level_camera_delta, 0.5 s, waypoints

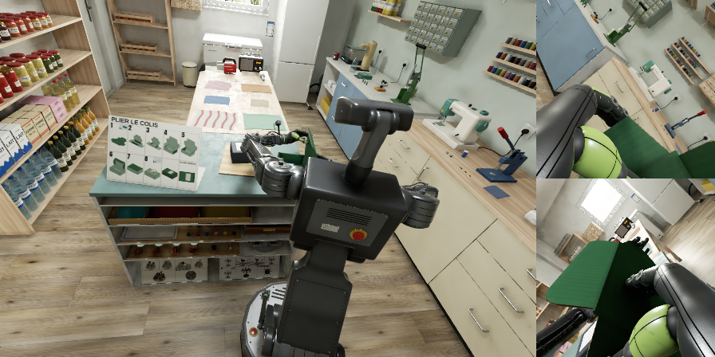R 304 667 987, -94 0 34, 34 0 94, 96, tips 15 -12 123, 21 106 124, 4 106 125, -13 107 122, -28 104 102. L 313 671 1211, 95 0 -31, -31 0 -95, 73, tips 19 17 121, 21 -71 126, 4 -71 126, -17 -142 101, -37 -122 87. Base. Camera 1701, 8 63 77, 99 -12 0

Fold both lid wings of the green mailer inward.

R499500502500498500500t500500500i500501499m500501501r500499500l500500500 L498500497500489500501t500500500m500500500r500501501l500500500 B500500500
